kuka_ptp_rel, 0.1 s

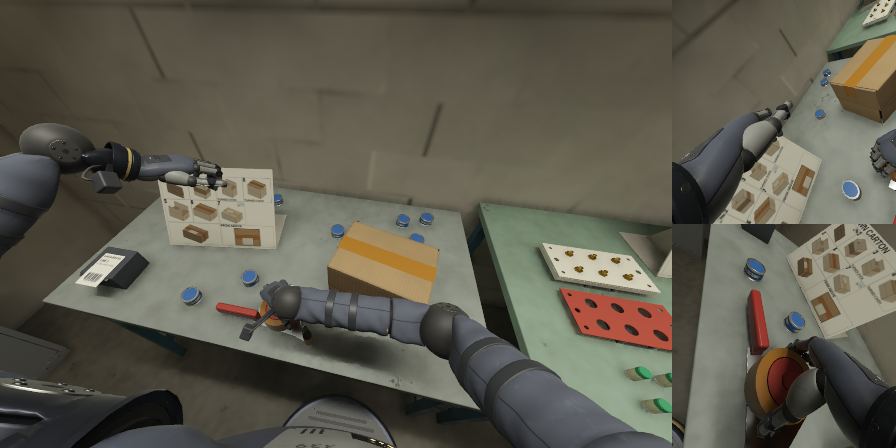R joints 46 -7 -92 79 21 -59 45, 375 229 822, -1 -3 -100, 63 78 -3, 96, tips 17 -18 121, 22 107 123, 4 104 126, -12 100 122, -28 100 105. L joints 5 76 13 111 95 -66 -16, 480 381 1147, 14 -10 -98, -81 56 -18, 0, tips 65 -96 79, 23 -81 105, 5 -84 111, -13 -78 106, -32 -69 91. Torso joints 783. Base. Head 9 47. Camera 129 13 1494, 67 11 -73, 16 -99 0

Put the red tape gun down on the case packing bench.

R: SET_thumb({thumb_x -0.2, thumb_y -1.7, thumb_z -0.6})
R: SET_index({index_x 0.1, index_y 1.7, index_z -1.2})
R: SET_middle({middle_x -0.1, middle_y 1.5, middle_z -1.0})
R: SET_ring({ring_x 0.9, ring_y 1.4, ring_z -0.2})
R: SET_little({little_x 0.0, little_y 2.0, little_z -0.1})
